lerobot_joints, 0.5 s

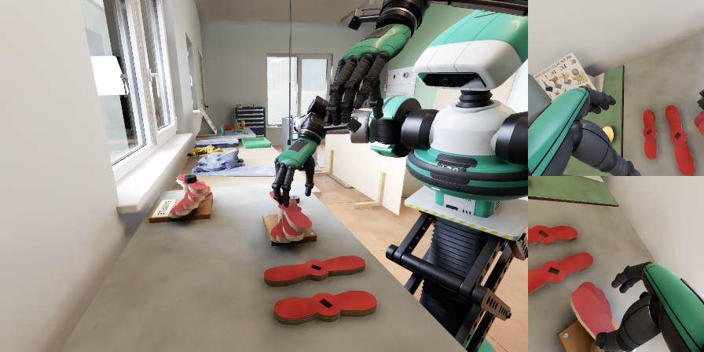R joints 93 62 -67 124 64 -84 53, 511 -177 132, 0 -2 -100, 99 11 0, 70, tips 15 4 125, 24 89 126, 6 89 126, -10 40 66, -22 40 59. L joints 132 20 -80 88 -98 97 -113, 524 -10 332, 0 0 -100, -100 0 0, 96, tips 15 12 123, 21 -106 124, 4 -106 125, -13 -107 122, -28 -104 102. Torso joints 170. Base. Camera 897 276 362, -52 -80 -29, -84 55 -2
{"right_j1.pos": 92.8, "right_j2.pos": 61.7, "right_j3.pos": -66.8, "right_j4.pos": 124.4, "right_j5.pos": 63.6, "right_j6.pos": -83.7, "right_j7.pos": 53.3, "right_grip.pos": 73, "right_thumb_x.pos": 15.0, "right_thumb_y.pos": 4.3, "right_thumb_z.pos": 124.6, "right_index_x.pos": 24.2, "right_index_y.pos": 88.9, "right_index_z.pos": 125.6, "right_middle_x.pos": 6.3, "right_middle_y.pos": 89.1, "right_middle_z.pos": 125.6, "right_ring_x.pos": -9.7, "right_ring_y.pos": 40.2, "right_ring_z.pos": 65.9, "right_little_x.pos": -21.8, "right_little_y.pos": 39.5, "right_little_z.pos": 58.8, "left_j1.pos": 132.0, "left_j2.pos": 19.9, "left_j3.pos": -79.7, "left_j4.pos": 87.9, "left_j5.pos": -97.6, "left_j6.pos": 97.4, "left_j7.pos": -113.1, "left_grip.pos": 100, "left_thumb_x.pos": 15.1, "left_thumb_y.pos": 12.0, "left_thumb_z.pos": 123.1, "left_index_x.pos": 21.1, "left_index_y.pos": -105.7, "left_index_z.pos": 124.2, "left_middle_x.pos": 4.0, "left_middle_y.pos": -106.2, "left_middle_z.pos": 125.3, "left_ring_x.pos": -12.5, "left_ring_y.pos": -106.9, "left_ring_z.pos": 121.5, "left_little_x.pos": -28.1, "left_little_y.pos": -104.4, "left_little_z.pos": 102.2, "t1.pos": 169.9, "forward.pos": 0.0, "left.pos": 0.0, "turn_left.pos": 0.0}

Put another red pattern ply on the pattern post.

{"right_j1.pos": 92.1, "right_j2.pos": 47.5, "right_j3.pos": -67.5, "right_j4.pos": 109.0, "right_j5.pos": 75.5, "right_j6.pos": -71.4, "right_j7.pos": 19.5, "right_grip.pos": 73, "right_thumb_x.pos": 15.1, "right_thumb_y.pos": 4.4, "right_thumb_z.pos": 124.6, "right_index_x.pos": 24.2, "right_index_y.pos": 89.1, "right_index_z.pos": 125.6, "right_middle_x.pos": 6.3, "right_middle_y.pos": 89.3, "right_middle_z.pos": 125.6, "right_ring_x.pos": -9.7, "right_ring_y.pos": 40.0, "right_ring_z.pos": 65.4, "right_little_x.pos": -20.9, "right_little_y.pos": 39.5, "right_little_z.pos": 59.8, "left_j1.pos": 132.0, "left_j2.pos": 19.9, "left_j3.pos": -79.7, "left_j4.pos": 87.9, "left_j5.pos": -97.6, "left_j6.pos": 97.3, "left_j7.pos": -113.1, "left_grip.pos": 100, "left_thumb_x.pos": 15.1, "left_thumb_y.pos": 12.0, "left_thumb_z.pos": 123.1, "left_index_x.pos": 21.1, "left_index_y.pos": -105.7, "left_index_z.pos": 124.2, "left_middle_x.pos": 4.0, "left_middle_y.pos": -106.2, "left_middle_z.pos": 125.3, "left_ring_x.pos": -12.5, "left_ring_y.pos": -106.9, "left_ring_z.pos": 121.5, "left_little_x.pos": -28.1, "left_little_y.pos": -104.4, "left_little_z.pos": 102.2, "t1.pos": 170.2, "forward.pos": 0.0, "left.pos": 0.0, "turn_left.pos": 0.0}
